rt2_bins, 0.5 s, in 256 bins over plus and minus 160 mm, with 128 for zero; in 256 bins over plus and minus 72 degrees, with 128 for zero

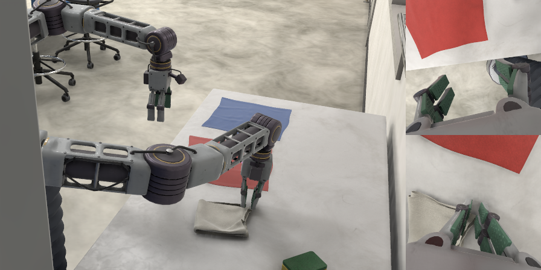R 718 -232 30, -7 5 -100, 82 -57 -9, 18. L 582 107 189, -1 0 -100, -59 -81 0, 96. Camera -47 -1269 889, 44 77 -46, 88 -47 5

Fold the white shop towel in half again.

0 128 128 124 128 128 128 215 128 128 128 128 128 128 37
